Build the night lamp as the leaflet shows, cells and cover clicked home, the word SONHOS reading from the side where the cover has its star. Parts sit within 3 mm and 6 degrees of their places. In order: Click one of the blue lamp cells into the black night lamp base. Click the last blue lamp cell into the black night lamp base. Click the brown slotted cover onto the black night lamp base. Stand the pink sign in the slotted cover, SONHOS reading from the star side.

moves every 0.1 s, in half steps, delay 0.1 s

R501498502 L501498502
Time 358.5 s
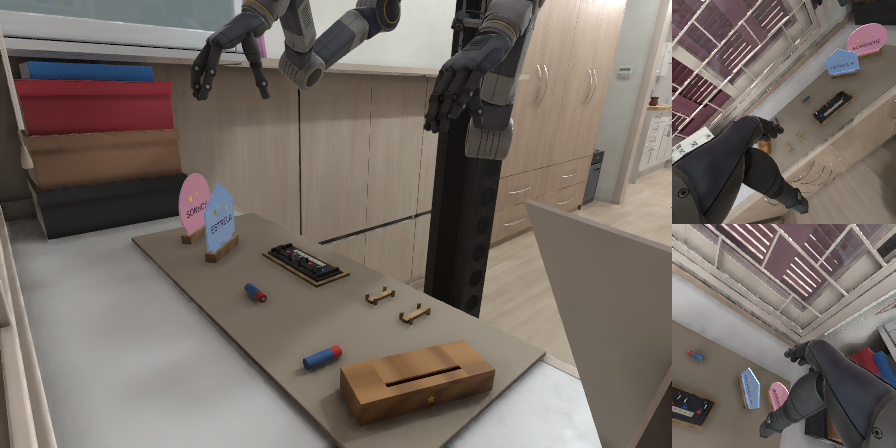C519 R453504438500600500419500441096t515488623i521606624m504606625r487607622l472604602e475489523 L549514422500600500581500559096t515512623i521394624m504394625r487393622l472396602e582526476

B502503500
B506511500
R501500502 B513523500
B519534500
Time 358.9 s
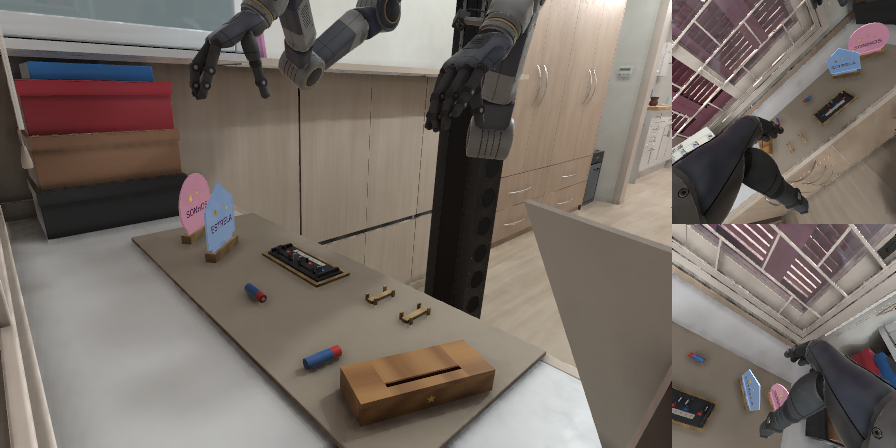C519 R453504434500600500419500441096t515488623i521606624m504606625r487607622l472604602e475489518 L549513418500600499581500559096t515512623i521394624m504394625r487393622l472396602e582526470

B524542500
B528549500
L503500500 B530553500
B531554500
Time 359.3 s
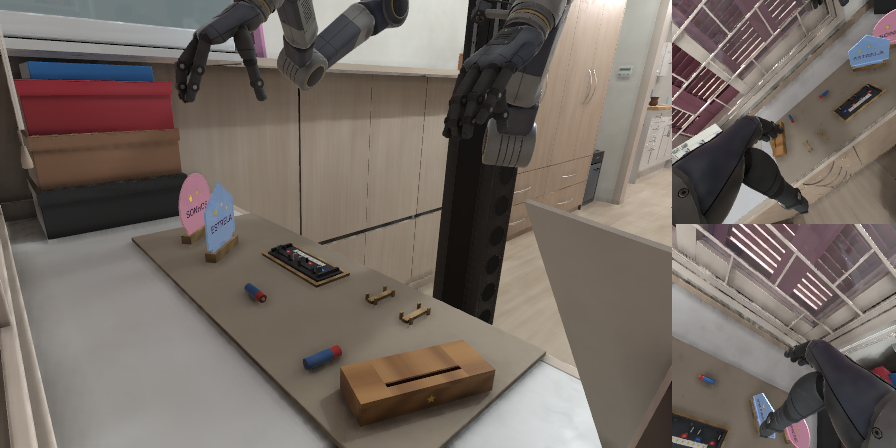C519 R456504408500600500419500441096t515488623i521606624m504606625r487607622l472604602e478489494 L552514393500600500581500559096t515512623i521394624m504394625r487393622l472396602e585526446

B530553500
B528550500
R501498504 B525544500
B521537500
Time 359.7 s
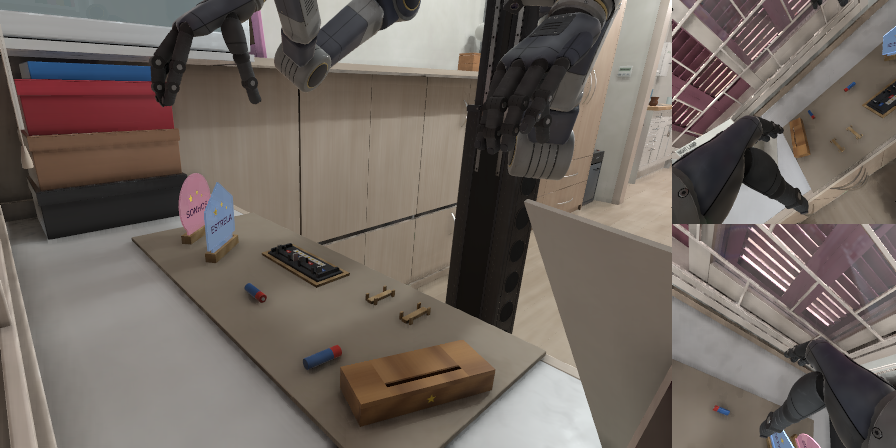C519 R459504383500600501419500441096t515488623i521606624m504606625r487607622l472604602e481489469 L555514367500600500581500559096t515512623i521394624m504394625r487393622l472396602e588526421

B515527500
B509516500
hold
hold
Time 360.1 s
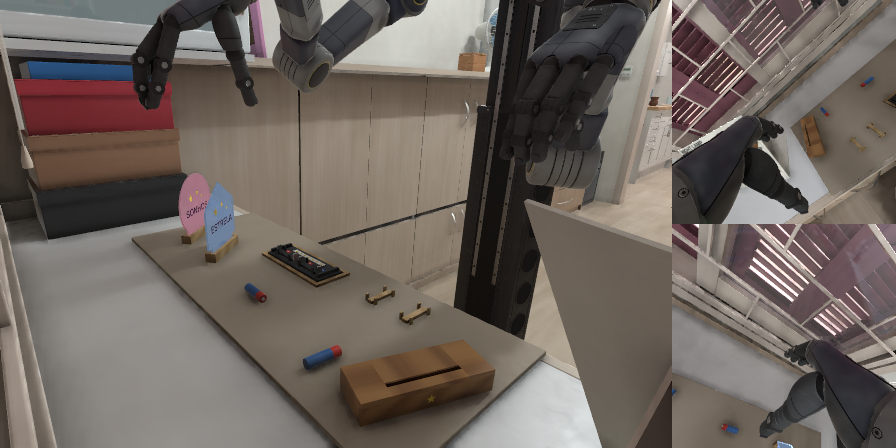C519 R460504374500600501419500441096t515488623i521606624m504606625r487607622l472604602e482489460 L556514358500600501581500559096t515512623i521394624m504394625r487393622l472396602e589526412

hold
hold
hold
hold
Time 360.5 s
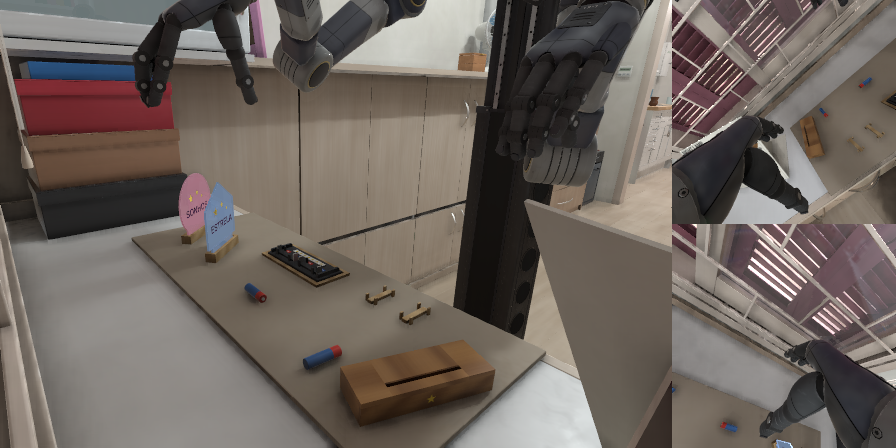C519 R459504375500600500419500441096t515488623i521606624m504606625r487607622l472604602e482489460 L556514359500600500581500559096t515512623i521394624m504394625r487393622l472396602e589526412

hold
hold
hold
hold
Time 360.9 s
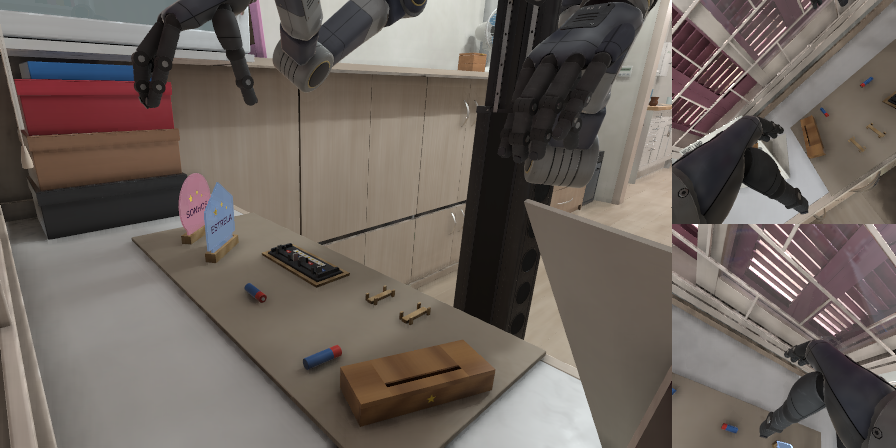C519 R460504375500600500419500441096t515488623i521606624m504606625r487607622l472604602e482489460 L556514359500600500581500559096t515512623i521394624m504394625r487393622l472396602e589526412

R501500502 L501500502
R501508502e500508500 L501508502e499510498
R501522502e500522500 L501522502e499524498
R500534503e500536500 L500534503e499536498
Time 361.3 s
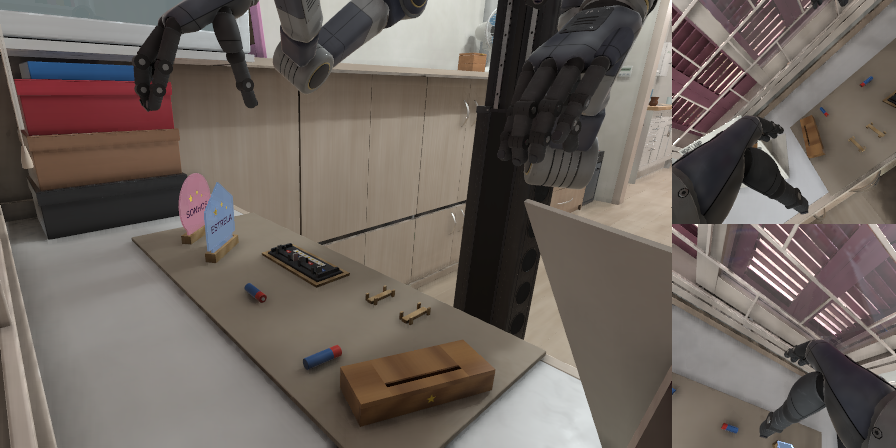C519 R460507374500600500419500441096t515488623i521606624m504606625r487607622l472604602e482491460 L556517359500600500581500559096t515512623i521394624m504394625r487393622l472396602e589528413

R500544503e501542502 L500544503e504542505
R501550502e501546502 L500552503e508542512
R501546502e501544502 L501546502e504542507
R503538503e500540500 L503538503e499540498
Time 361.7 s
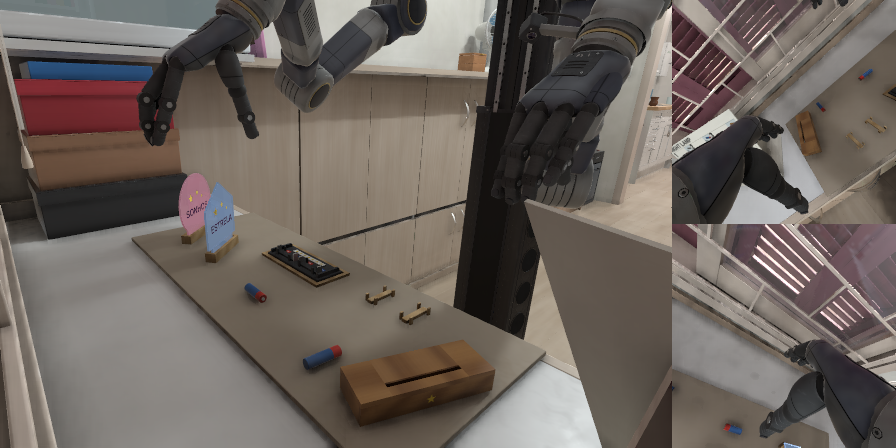C519 R460517374500600500419500441096t515488623i521606624m504606625r487607622l472604602e482501460 L556527359500600500581500559096t515512623i521394624m504394625r487393622l472396602e590538414

R501536504e500540500 L501536502e497540497
R500538503e500538500 L500538503e499540498
R501540502e500540500 L501540502e501540502
R501538502e500538500 L501538502e500540500
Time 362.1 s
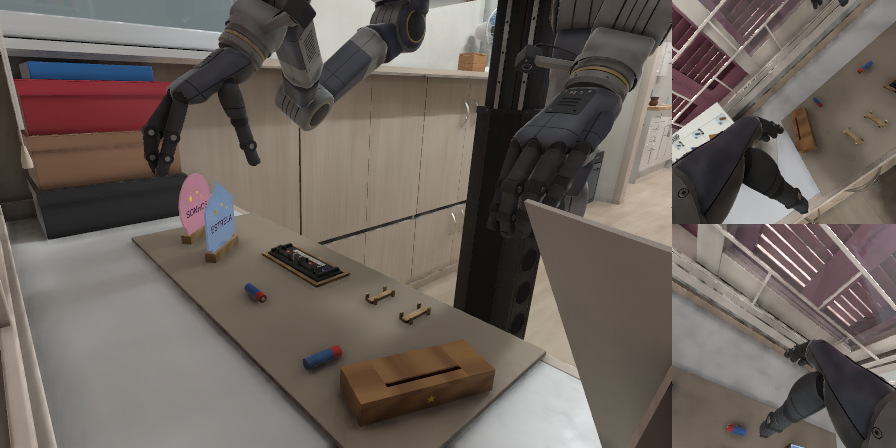C519 R460526375500600500419500441096t515488623i521606624m504606625r487607622l472604602e482510461 L556536359500600500581500559096t515512623i521394624m504394625r487393622l472396602e590546414

R501536502e500538500 L501538502e499540498
R500536503e499538498 L500538503e497540497
R500538503e499540498 L501538504e499540496
R500532503e500536497 L501530502e494540487
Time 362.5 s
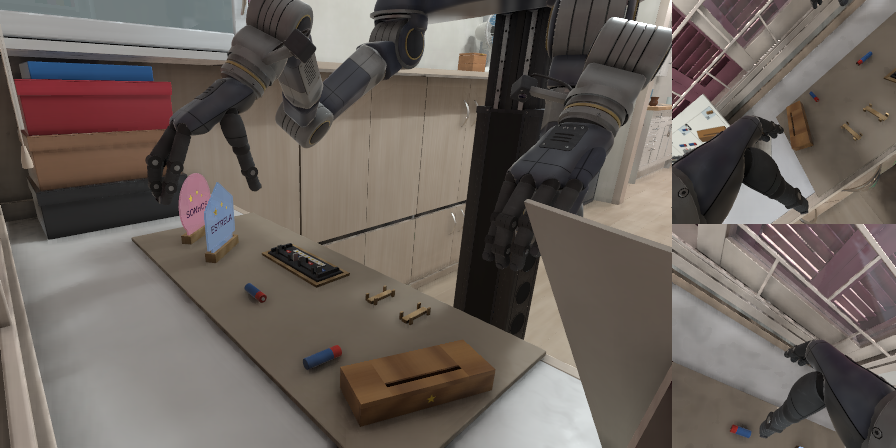C519 R460535375500600500419500441096t515488623i521606624m504606625r487607622l472604602e482519461 L556545359500600500581500559096t515512623i521394624m504394625r487393622l472396602e590555414

R501518502e499526496 L501518502e490532482
hold
hold
R501500504
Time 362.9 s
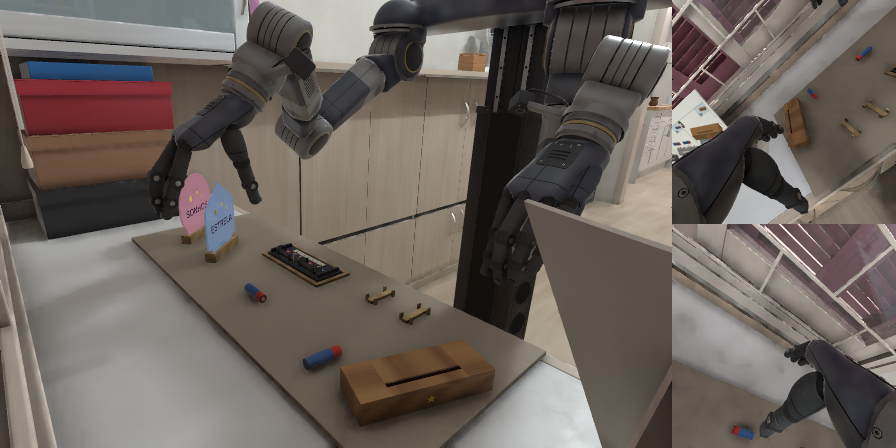C519 R460537374500600500419500441096t515488623i521606624m504606625r487607622l472604602e482522460 L556547359500600500581500559096t515512623i521394624m504394625r487393622l472396602e589559412

R501502504
hold
hold
Li499500500m500510500r500504501
Li497500500m500534493r500524499l501512505
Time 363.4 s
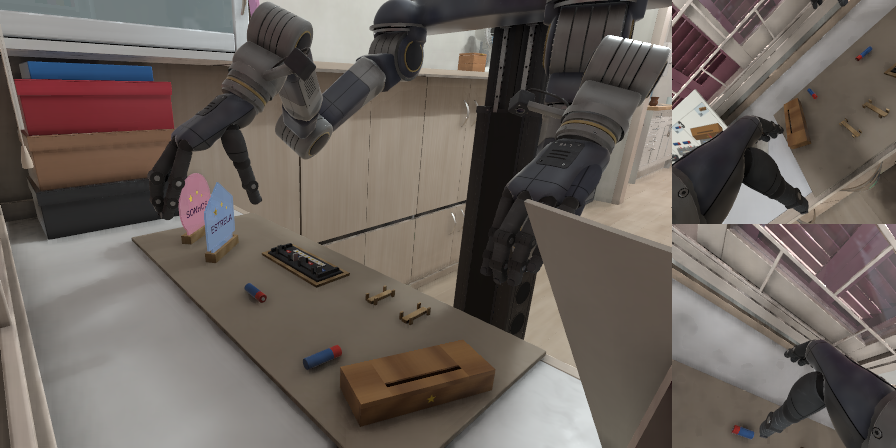C519 R460537375500600500419500441096t515488623i521606624m504606625r487607622l472604602e482522460 L556547359500600500581500559096t515512623i521394624m504396625r487394622l472396602e589559412

Li495500500m501555471r501558481l505543504
Li495500500m502548457r502559455l507562480
Lm502526462r503536451l505549456
Lm501507481l503521459
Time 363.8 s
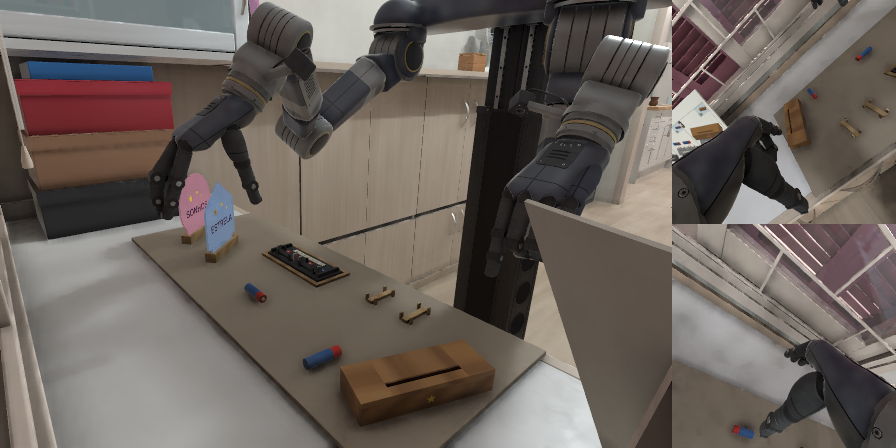C519 R460537375500600500419500441096t515488623i521606624m504606625r487607622l472604602e482522460 L556547359500600500581500559072t515512623i515395624m506455584r490460581l478460584e589559412

Lm500502493l501502479
Lm500500495l500499492
Lr500500498
Lr500500498l500499497
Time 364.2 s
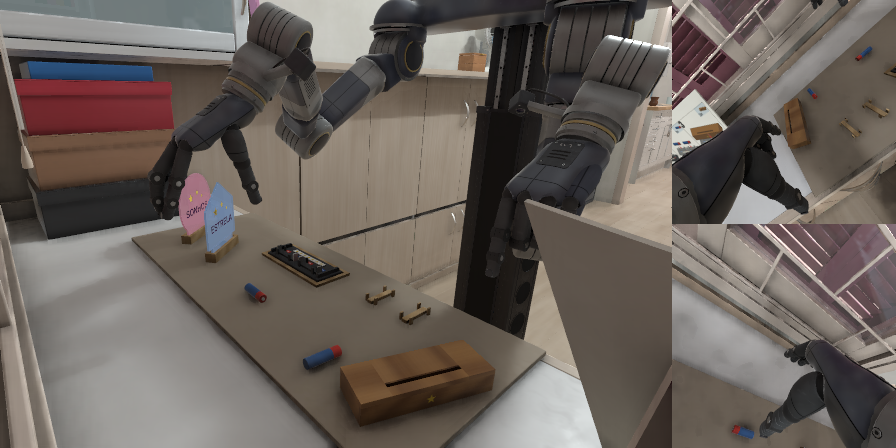C519 R460537375500600500419500441096t515488623i521606624m504606625r487607622l472604602e482522460 L556547359500600500581500559072t515512623i515395624m506456575r490460569l478461561e589559412

Lr500500498
Lr500500498
Lr500500498
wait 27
R500496524500494500500 L481504509t500498500i500504501
R497494548500488500500 L459510517t500490501i500516501
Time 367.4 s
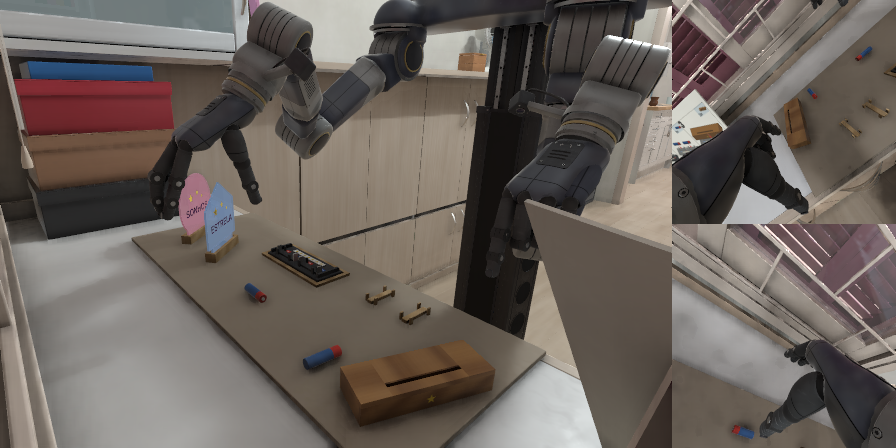C519 R460537375500600500419500441096t515488623i521606624m504606625r487607622l472604602e481523461 L555547359500600500581500559072t515512623i515395624m506456575r490460567l479461560e589559413

R492492570500482500500 L440514525500498500500t500487501i500517497
R491490587500476500500 L426516530t500487499i500513493
R490488599500472500500 L414516532498498501500t500488493i501513483
R491488603500470500500 L408516535498498501500t500487484i501511486
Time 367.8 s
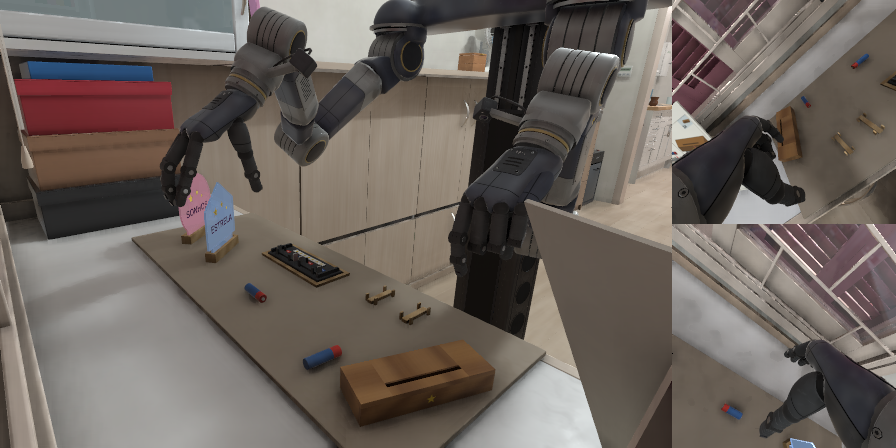C519 R458536391499600500429500429096t515488623i521606624m504606625r487607622l472604602e479531476 L541551364500600501580499560046t515497623i515415619m506456575r490460567l479461560e591559415

R491488606502470499500e494528579 L407516536500498500500t500489484i501510491
R491486606502470499500e496522575 L407516536500496500500t501489489i500502498
R491486606502470499500e502520570 L408516535t500496496i500504500
R493488604502470499500e505518564 L408516535498498501500t500496499i500503500
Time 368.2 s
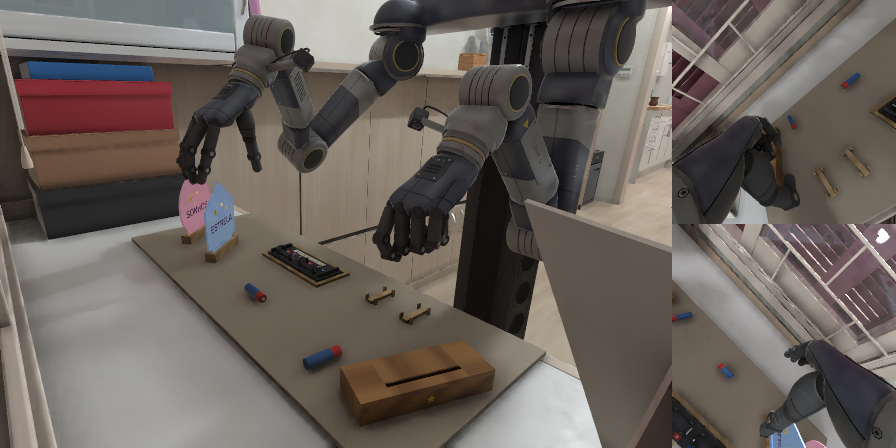C519 R456533414499600500447499415096t515488623i521606624m504606625r487607622l472604602e479537492 L520555372501600501579499561026t516482607i516426608m506456575r490460567l479461560e586559411

R493488596502472499500 L408518535i500502500r500500499
R494488585502476499500 L408518535500498503500t501491498i501508497m500500497r500500498l500500498
R494492566502482499500 L408518532500496503500t500499500i500501500m500500499r500500499l501500500
R497494545500488500500 L408520532t501494499i501507498m500500498r500499498l500500499
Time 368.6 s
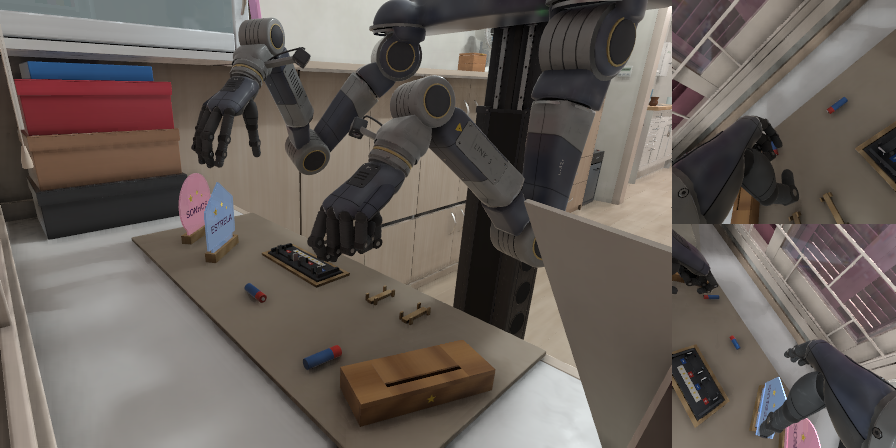C519 R454530434499600500465500406096t515488623i521606624m504606625r487607622l472604602e480540502 L499559379501600500578499563017t516476606i517432606m506456573r490460565l479461559e576557407

R500496524500492500500 L410524533t500502501i499496501m500500502r500500501l500500501
L414526532500498500500
L421526528
L433526524500498503500
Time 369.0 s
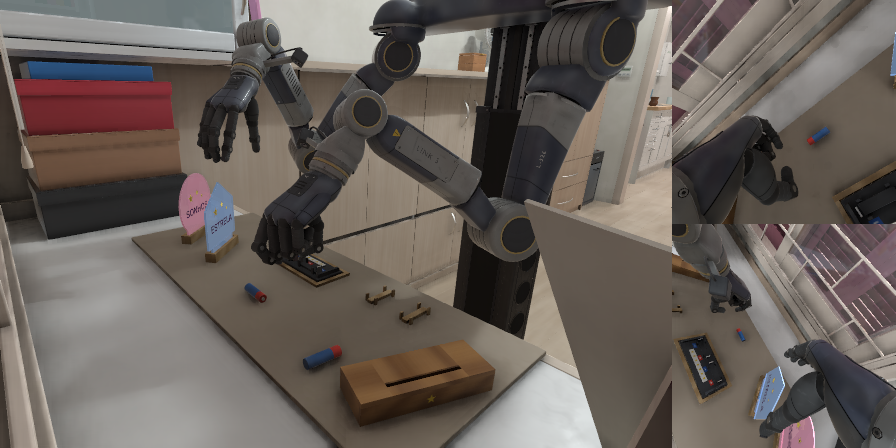C519 R453530438500600500469499405096t515488623i521606624m504606625r487607622l472604602e481540504 L479565386501600500577499564019t516477606i517429607m506456574r490460566l479461559e565553406

L452524518500498503500
L468520512
L484510506
hold
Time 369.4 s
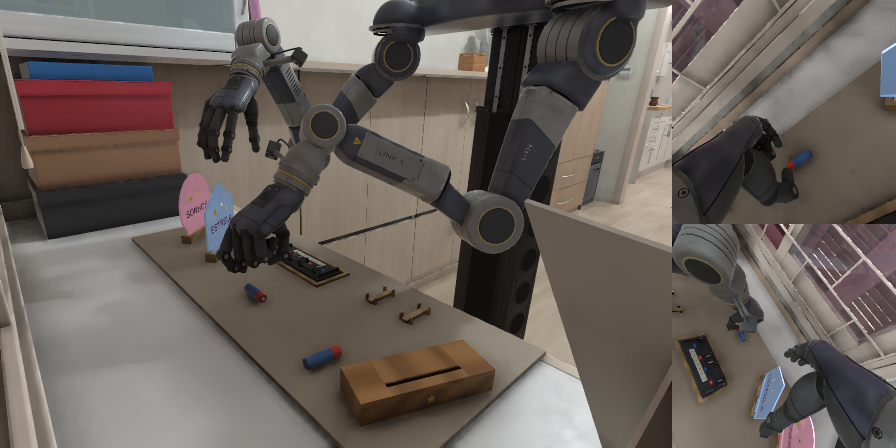C519 R453530438500600500469500405096t515488623i521606624m504606625r487607622l472604602e481540504 L469570390501600500576500565020t516477606i517429607m506456575r490460566l479461560e560551406

hold
hold
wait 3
R504498499 L504498499
hold
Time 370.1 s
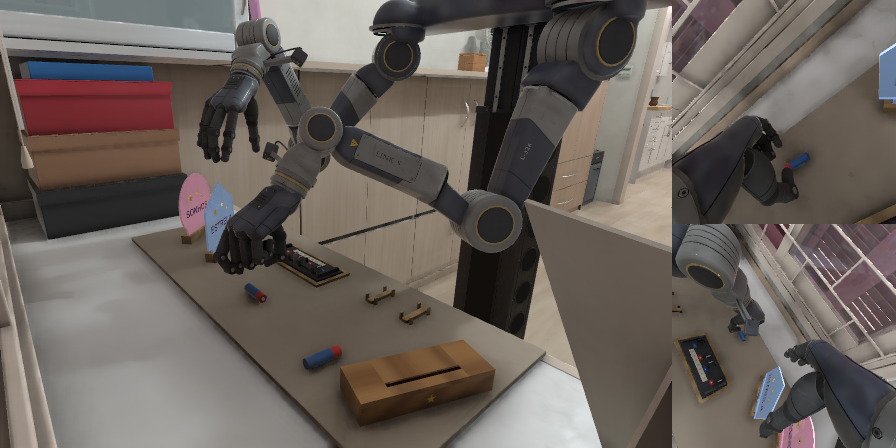C519 R453530438500600500469500405096t515488623i521606624m504606625r487607622l472604602e481540504 L469570390500600500576500565020t516477606i517429607m506456575r490460566l479461560e560551406

hold
hold
L504512499t501495500i501504501
L505528496
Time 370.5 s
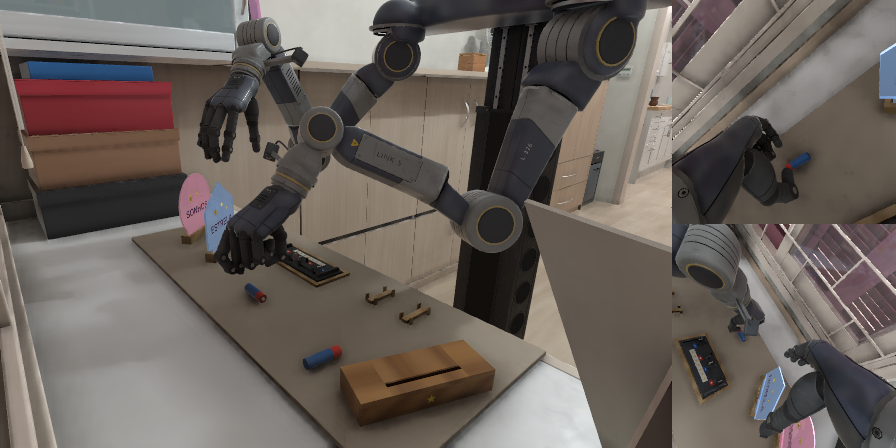C519 R453530438500600500469500405096t515488623i521606624m504606625r487607622l472604602e481540504 L469571390500600500576500565019t516477606i517429607m506456575r490460566l479461560e561552406

L505536496i501505500
R503498500 L503536497i500505500
L503532500t500499500i500505500
L503526500t500498500i500505500
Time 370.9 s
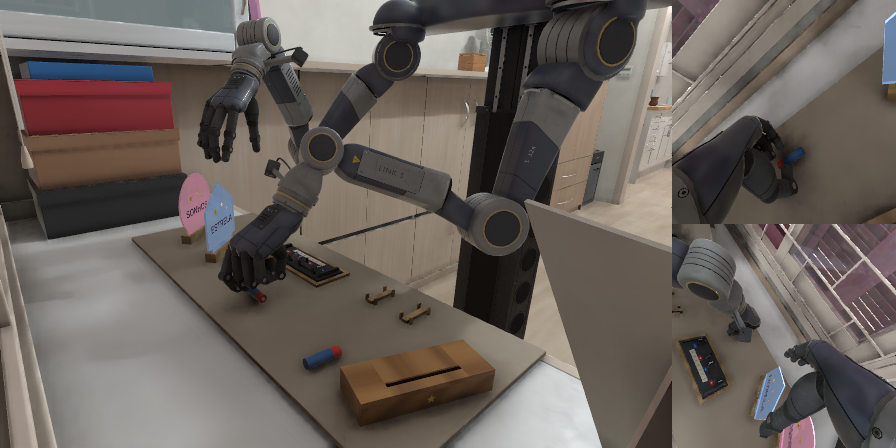C519 R453530438500600500469500405096t515488623i521606624m504606625r487607622l472604602e481540504 L469579389500600500576500565011t517472606i518436608m506456575r490460566l479461560e564553407

L503514500t500497500i500505500
Lt500497500i500505500
Lt501497500i501505500
Lt501496500i501506500
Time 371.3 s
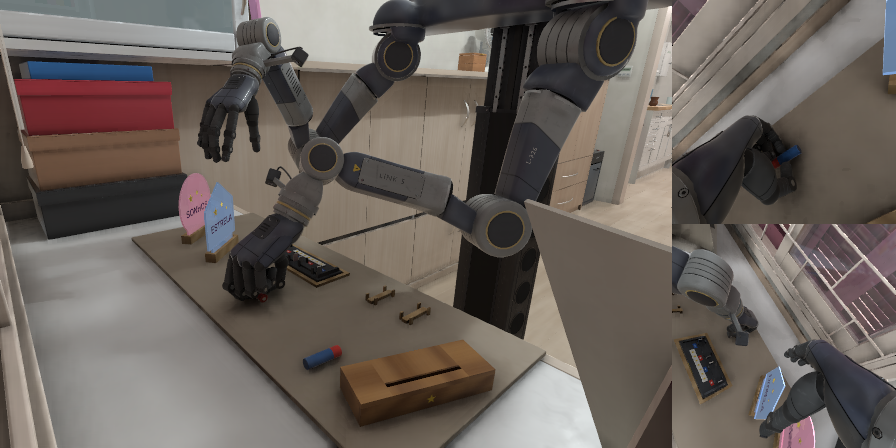C519 R453530438500600500469500405096t515488623i521606624m504606625r487607622l472604602e481540504 L469581389500600500576500565005t517469607i518441608m506456575r490460566l479461560e565553407

Lt500496500i501506500
Lt500500499i500502498m500500499
L501498502t500498497i501504496m500500497r500500498l500500498
L501488502500502500500t501496497r500500497l501500497
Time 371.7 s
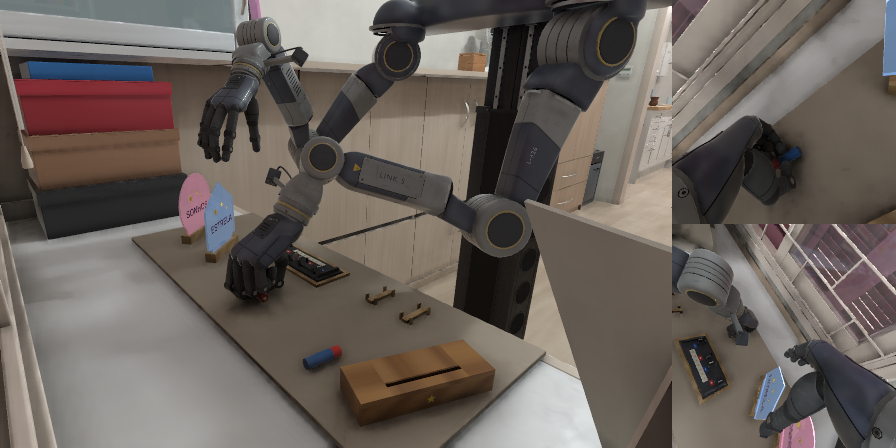C519 R453530438500600500469500405096t515488623i521606624m504606625r487607622l472604602e481540504 L469580389500600500576500565003t518468606i519443608m506456573r490460566l479461559e565553407

L503476500500506500500t500495498i501505498m500500497r500500497
L505476503501518502500m500500497r500500497l501499497
L507482505501532502500m500500497r500500497
L509486508500546500500i501506497m500500497r500500497l500500498
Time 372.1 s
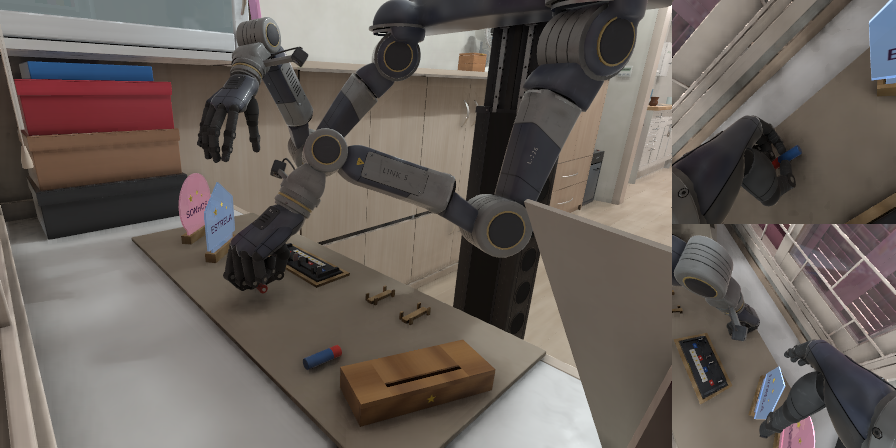C519 R453530438500600500469500405096t515488623i521606624m504606625r487607622l472604602e481540504 L470576390500600500584500554002t518467606i519443609m506456569r490460562l479460555e566554406

L512486514500556500500m500500497r500500497l500500498
L513486515500560500500
L514488517500562500500m500500497r500499497l500499498
L514490517500564500500
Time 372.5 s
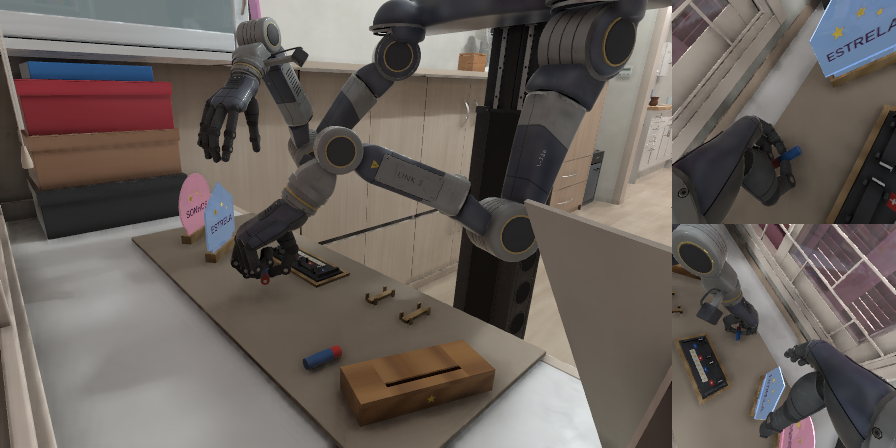C519 R453530438500600500469500405096t515488623i521606624m504606625r487607622l472604602e481540504 L472574393500600500599500512002t518467606i519443609m506456566r491460559l479460553e568554404

L514488517501564502500m500500497l500499498
L516488515501564502500m500499498r499499499
L516490515500564500500
L516492518500564500500
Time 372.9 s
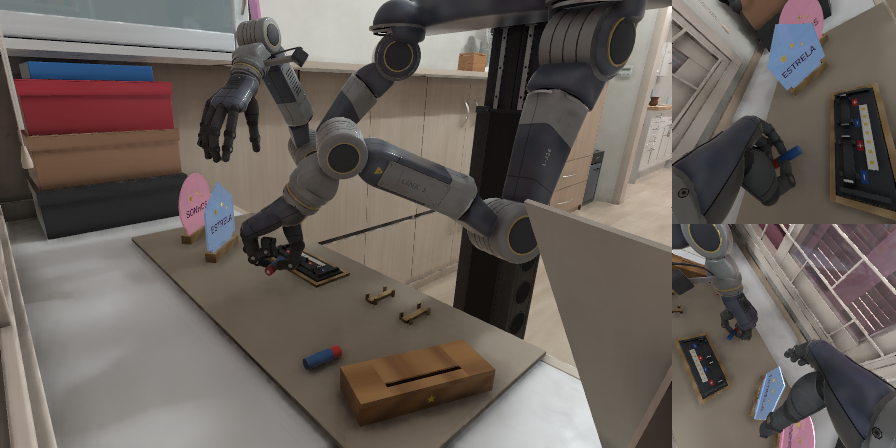C519 R453530438500600500469500405096t515488623i521606624m504606625r487607622l472604602e481540504 L475572397500600500593500464003t518467606i519443609m506455563r490459557l478459551e567553399

L516492518500564500500r500498499
L516492518500564500500
L516492518502564499500
L516494518502564499500
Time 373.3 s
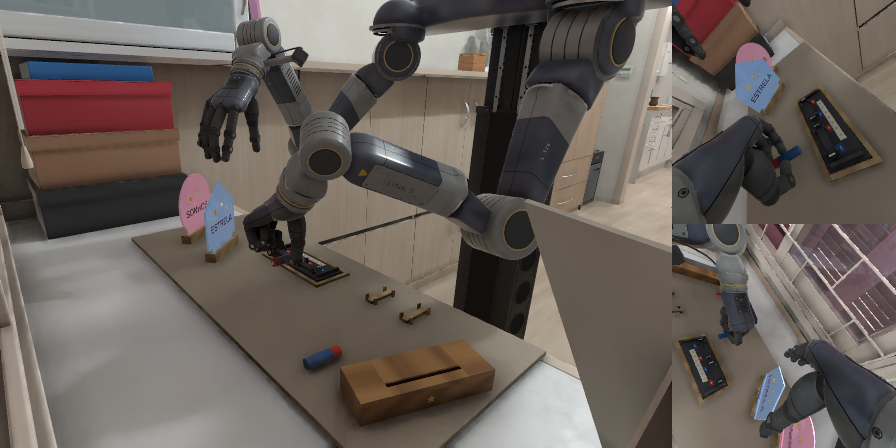C519 R453530438500600500469500405096t515488623i521606624m504606625r487607622l472604602e481540504 L478570401500600500565500424003t518467606i519443609m506455563r490457556l478459551e561549394

L516494518500564500500
L517494520500564500500
L517494520500562500500
L514494519500562500500
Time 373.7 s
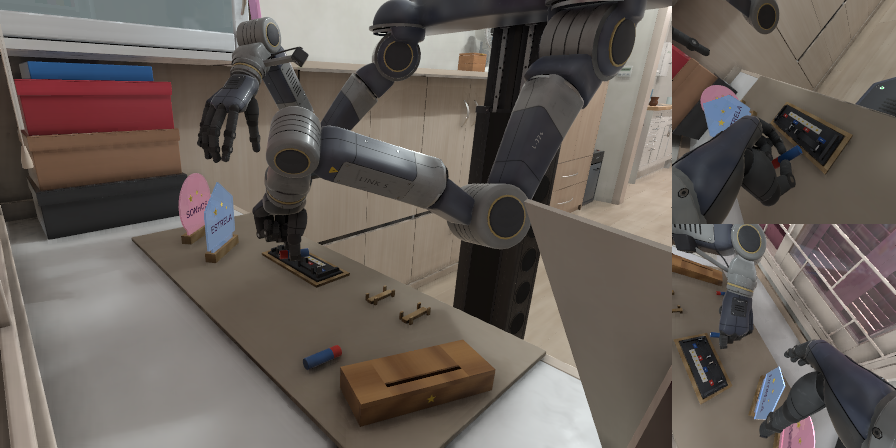C519 R453530438500600500469500405096t515488623i521606624m504606625r487607622l472604602e481540504 L481569405500600500522500403003t518467606i519443609m506455563r490457556l478459551e554543390

L516496518500564500500
L516498518500564500500
L516498518500564500500
L517498520502564499500e466466495
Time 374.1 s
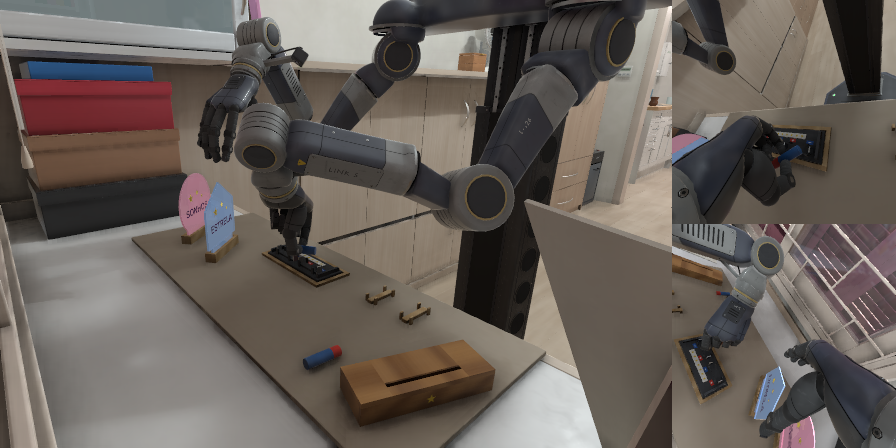C519 R453530438500600500469500405096t515488623i521606624m504606625r487607622l472604602e481540504 L484569409500600500473500404003t518467606i519443609m506455563r490457556l478459551e546536389

L517500520500562500500e468462488
L514502517500556500500e471458482
L513502515500550500500e473458481
L511504509500540500500e478466487
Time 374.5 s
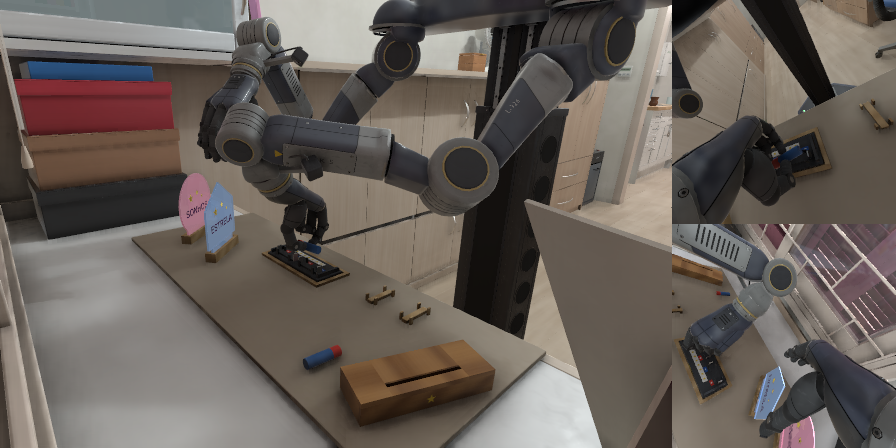C519 R453530438500600500469500405096t515488623i521606624m504606625r487607622l472604602e481540504 L487569413500600500435500424003t518467606i519443609m506455563r490457556l478459551e540528386

L508504506500528500500e483476493
L505502503502514499500e490486498
hold
L503498500
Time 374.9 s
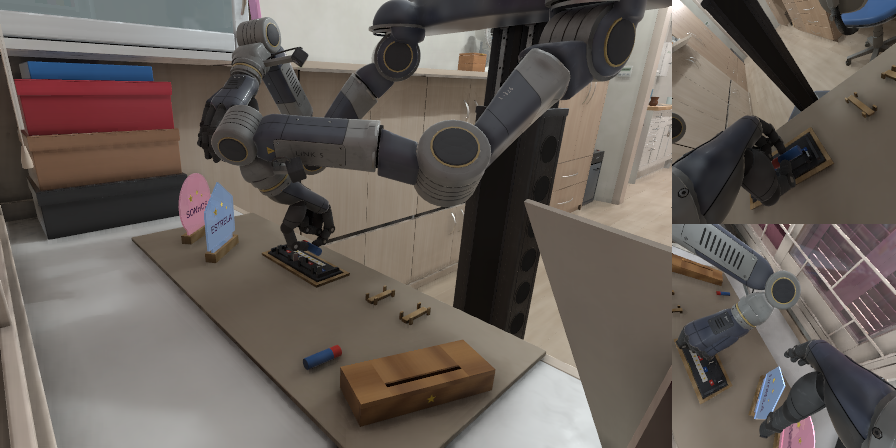C519 R453530438500600500469500405096t515488623i521606624m504606625r487607622l472604602e481540504 L488570414501600500426501433003t518467606i519443609m506455563r490457556l478459551e538525385

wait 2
L501512502e497494497
L498526501e495490497
L499526498e496494501
L502520499e498498501
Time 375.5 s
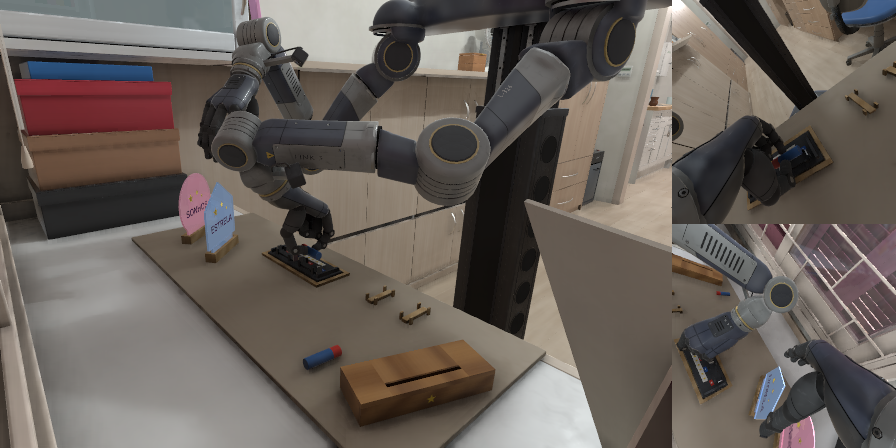C519 R453530438500600500469500405096t515488623i521606624m504606625r487607622l472604602e481540504 L487574414501600500426501433003t518467606i519443609m506455563r490457556l478459551e538524385

L503516500e498502504
L503516500
L503516500
L503518500
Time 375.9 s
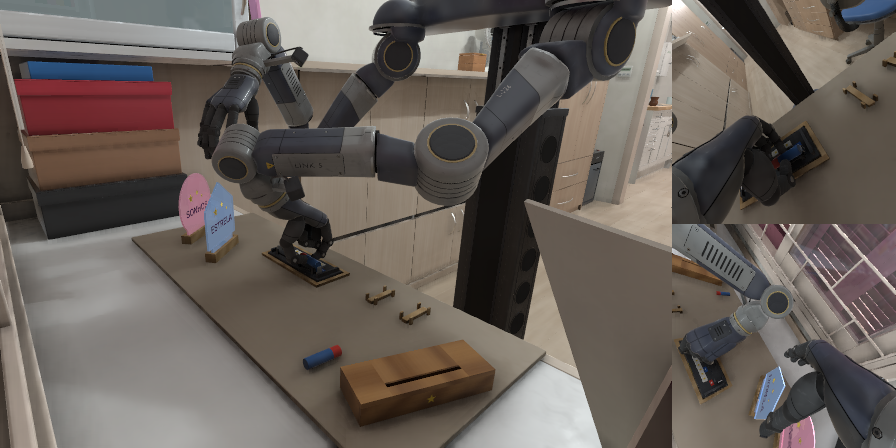C519 R454530438500600500469500405096t515488623i521606624m504606625r487607622l472604602e481540504 L487577414501600500426501433002t518466606i519443608m506455563r490457556l478459551e538525385

L503516500t501498500
hold
hold
L503504500t500499500i500503499
L503498500t499500500i500501500
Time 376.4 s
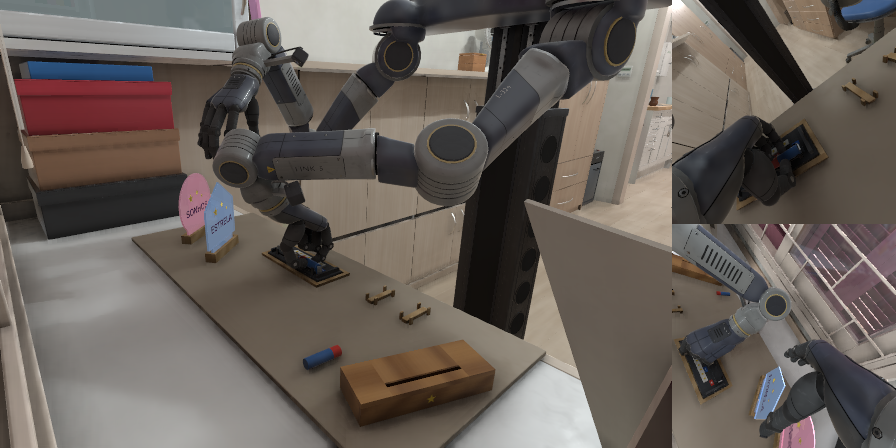C519 R454530438500600500469500405096t515488623i521606624m504606625r487607622l472604602e481540504 L487578414500600500426501433002t518466606i519443608m506455563r490457556l478459551e538525385

Lt500502500i500499500
L503496500t500503500i500498499
L503478497500498500500t500504500i500496499
L503460492500492500500t500500499i500500499
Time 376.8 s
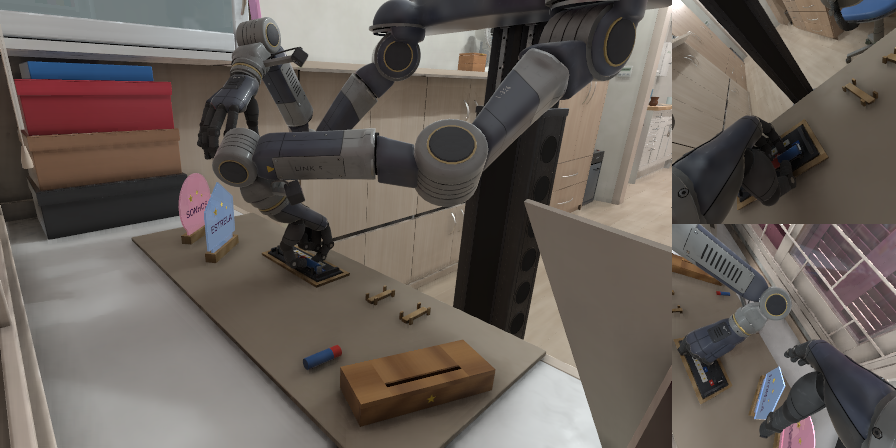C519 R453530438500600500469500405096t515488623i521606624m504606625r487607622l472604602e481540504 L487577414501600500426501433006t518469606i519441608m506455563r490457556l478459551e538525385

L507458468498476504500t499503500i499494500m500501504r500501502l500501502e521498463
L511466443495460504500t500502501m500500506r500502506l500502505e540498442
L515476423494448505500t500502501m500500506r500501505l500501504e551504437
L515480413493440504500m500500506
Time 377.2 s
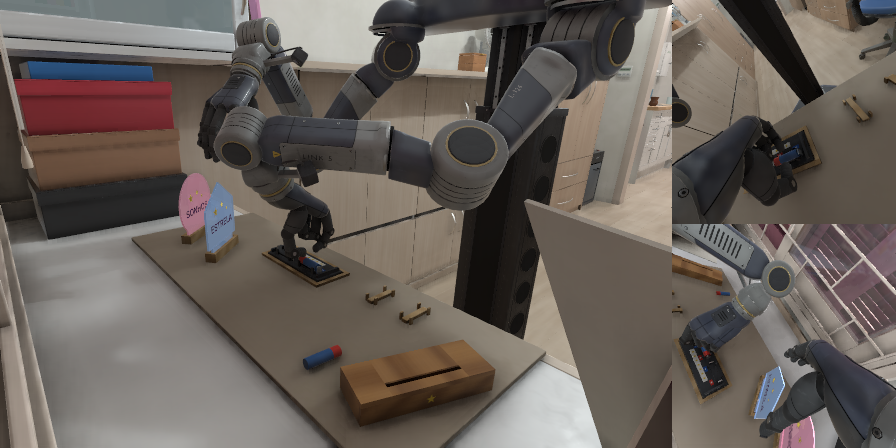C519 R453530438500600500469500405096t515488623i521606624m504606625r487607622l472604602e481540504 L488569405499600498442497418011t518472606i518435607m506456568r490459560l478460554e546525374

L514484409493438504500m500501505r500500502l500500502
L514488409491438502500r500500502
L515494408490438501500m500500502r500500502
L515496408490438501500r500500502l501500502
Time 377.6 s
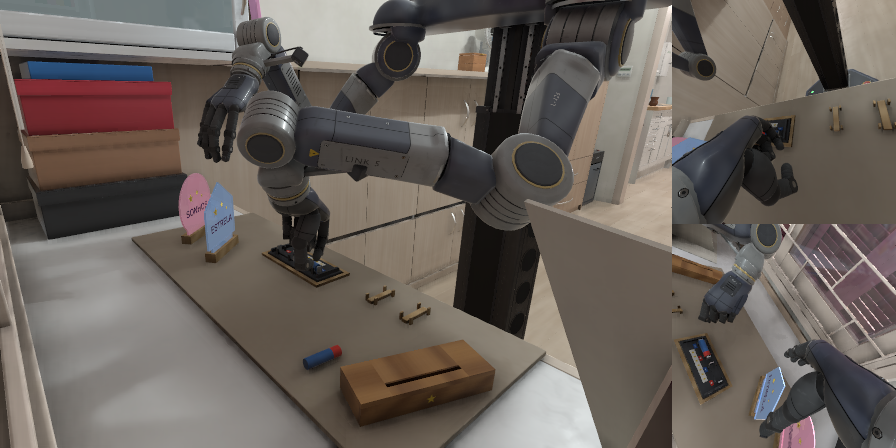C519 R453530438500600500469500405096t515488623i521606624m504606625r487607622l472604602e481540504 L491566385499600491486491401011t518472606i518434607m506457573r490459563l478460557e559529366

L514500409490440501500r500500502
L512504410490440498500
L512506416490444498500r500501501l500500501e532498482
L510510426493450498500r500501501
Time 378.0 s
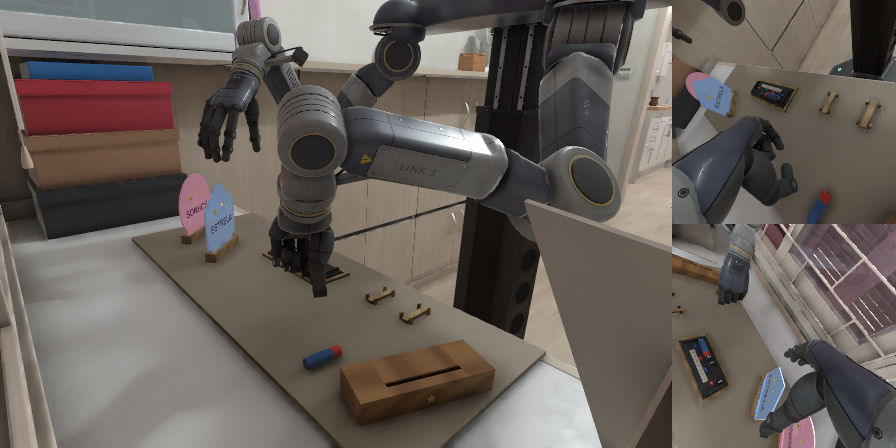C519 R454530438500600500469500405096t515488623i521606624m504606625r487607622l472604602e481540504 L494567364506599485532484407012t518472606i518434607m506456574r490459565l479460559e568530362

L507512444493462498500
L505514464496474498500
L503508482497486500500
hold
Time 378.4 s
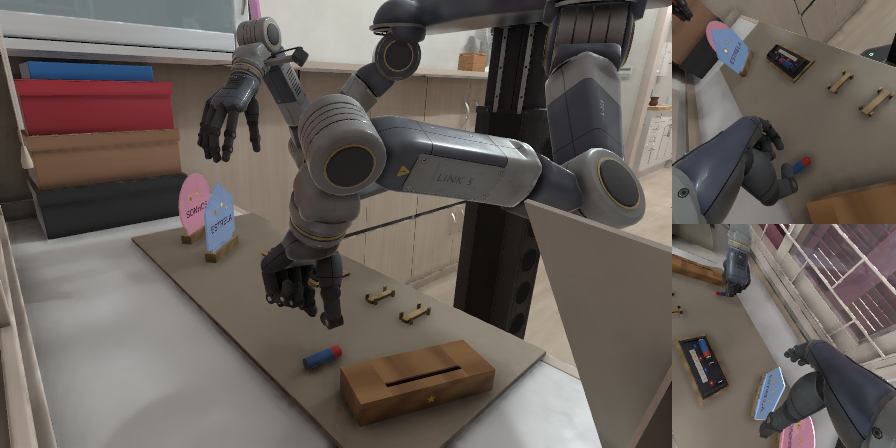C519 R454530438500600500469500405096t515488623i521606624m504606625r487607622l472604602e481540504 L496570353512598484555480419012t518472606i518434607m506456574r490460566l478460559e571530362

hold
hold
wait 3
L501498504
hold
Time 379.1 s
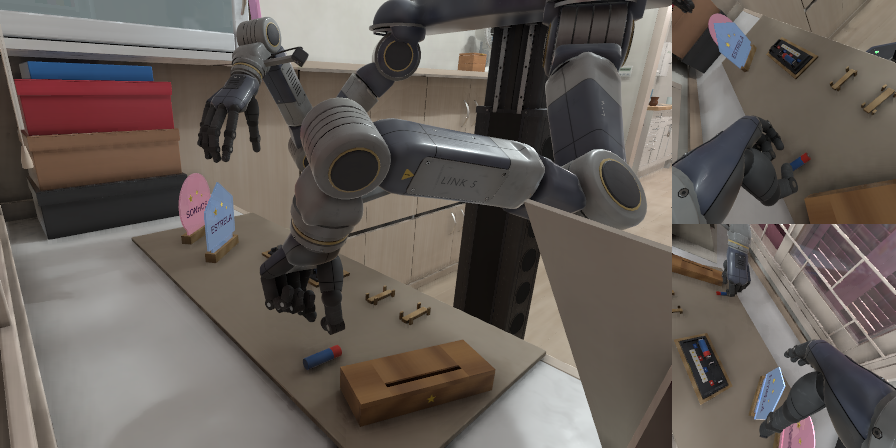C519 R454530438500600500469500405096t515488623i521606624m504606625r487607622l472604602e481540504 L495570353512598483555480419012t518472606i518434607m506456574r490460566l478460559e571530362

hold
hold
L502514499500498500500
L503528497500496500500
L505536496500496500500
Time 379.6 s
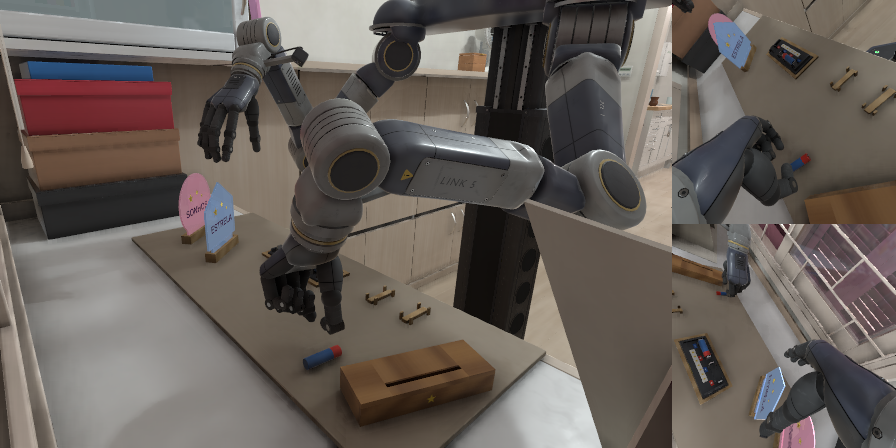C519 R454530438500600500469500405096t515488623i521606624m504606625r487607622l472604602e481540504 L495572353512598483556479420012t518472606i518434607m506456574r490460566l478460559e572532362

L506536495t500496500i500504500
L506530495t499495500i500505500
L505524496
L503512497t500498500i501505500
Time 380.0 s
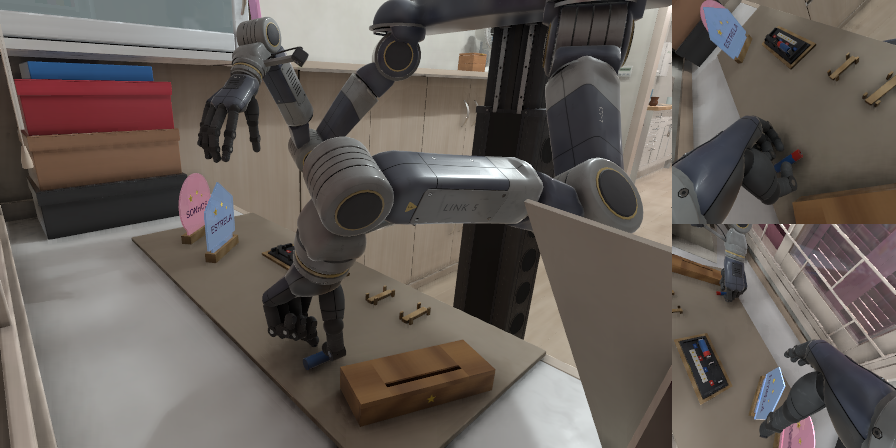C519 R454530438500600500469500405096t515488623i521606624m504606625r487607622l472604602e481540504 L496579351512598484557480420006t517468606i518438608m506456574r490460566l478460559e573533364

L501504502t500504500i500505500
Li500505500
Lt500501500i500500499
L503496500t500495499i500502499m500500499r500500499l501500499
